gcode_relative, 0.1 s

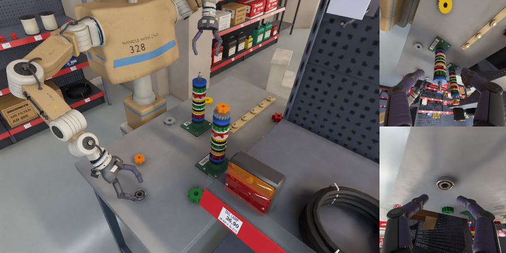R 510 -415 52, 46 35 -82, -59 80 1, 56, tips 0 -36 146, 0 36 147. L 310 156 307, 29 -37 -88, 78 62 0, 74, tips 0 46 146, 0 -45 147. Base. Camera 987 -646 754, -53 55 -65, 71 70 1

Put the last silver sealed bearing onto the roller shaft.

T1 G91 G1 X-0.3 Y0.4 Z0.5 A0.0 B0.0 C0.0 S56.1
